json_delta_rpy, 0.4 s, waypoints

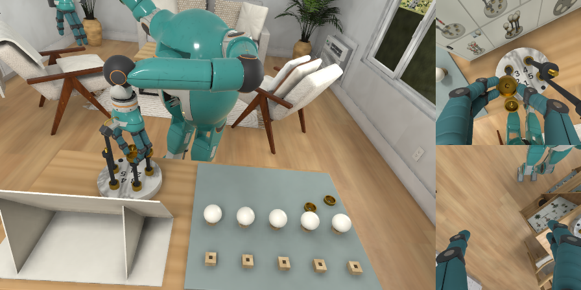R 353 -305 325, 0 0 -100, 0 100 0, 126, tips 0 -75 146, 12 74 147, -12 74 147. L 523 243 171, 1 2 -100, 16 -99 -2, 28, tips 0 22 145, 12 -23 147, -12 -22 146. Base. Camera 833 721 646, -66 -43 -62, -60 79 10

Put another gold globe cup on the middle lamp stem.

{"right": {"position": {"x": 0.0, "y": 0.1, "z": 0.1}, "rotation": {"roll": -0.1, "pitch": 0.2, "yaw": 0.1}}, "left": {"position": {"x": 0.2, "y": -0.2, "z": -8.8}, "rotation": {"roll": -0.1, "pitch": -0.1, "yaw": 0.0}, "grip": 0.11, "thumb": {"thumb_x": 0.0, "thumb_y": -13.9, "thumb_z": -4.8}, "index": {"index_x": 0.0, "index_y": 14.9, "index_z": -4.6}, "middle": {"middle_x": 0.0, "middle_y": 10.7, "middle_z": -3.0}}, "base": {"forward": 0.0, "left": -0.1, "turn_left": 0.0}}
